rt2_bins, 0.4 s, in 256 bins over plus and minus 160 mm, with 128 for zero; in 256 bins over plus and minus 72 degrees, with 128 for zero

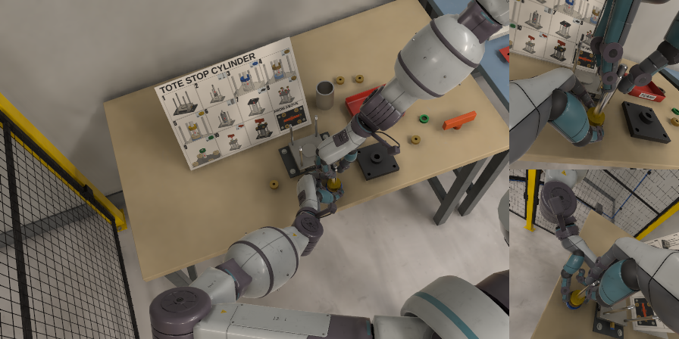R 594 63 138, 1 -1 -100, 34 94 0, 2, tips 24 46 153, 34 69 156, 9 66 154. L 597 69 36, 2 -77 -64, -100 -3 0, 21, tips 21 -28 153, 23 -85 155, 9 -56 79. Base. Camera 121 444 1350, 44 -14 -89, -52 -85 -12

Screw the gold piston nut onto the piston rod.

0 129 129 128 128 128 137 255 126 123 130 128 131 129 128 131 129 128 128 128 128 128 128 240 129 128 128 128 128 128 128 128 128 128 128 128
